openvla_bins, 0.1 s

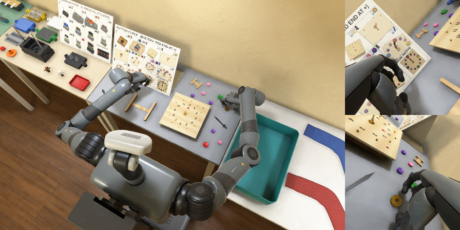R 330 -45 1419, 5 46 89, -76 -56 33, 25, tips 17 18 108, 26 74 109, 6 44 75, -13 40 67. L -172 -156 1398, 4 45 89, -70 65 -30, 12, tips 17 -27 107, 26 -66 109, 6 -44 75, -13 -40 67. Base. Camera 1283, -4 -45 -89

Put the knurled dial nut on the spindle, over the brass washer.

123 129 134 128 128 128 65 128 128 128 128 128 128 128 128 128 128 128 128 128 128 128 128 128 128 31 128 128 128 128 128 128 128 128 128 128 128 128 128 128 128
